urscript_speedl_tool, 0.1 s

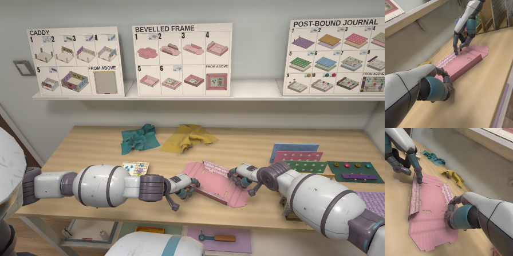R 181 833 563, -3 100 4, -43 -5 90, 0, tips 44 95 117, 41 136 150, 7 50 80. L -79 835 523, 3 100 6, -57 7 -82, 0, tips 45 -96 117, 41 -138 148, 8 -50 80. Base. Camera 1653, -3 65 76, 100 5 0

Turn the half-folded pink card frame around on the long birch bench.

speedl(in_tool([0.005, 0.009, -0.013, 0.00, 0.00, 0.00]), a=5) # right
rq_move(255) # right
set_thumb([0.000, 0.000, 0.000]) # right
set_index([0.000, 0.000, 0.000]) # right
set_middle([0.000, 0.000, 0.000]) # right
speedl(in_tool([0.008, 0.002, -0.008, 0.00, 0.00, 0.00]), a=5) # left
rq_move(255) # left
set_thumb([0.000, 0.000, 0.000]) # left
set_index([-0.001, 0.015, 0.014]) # left
set_middle([0.000, 0.000, 0.000]) # left
set_base([0.000, 0.000, 0.00])
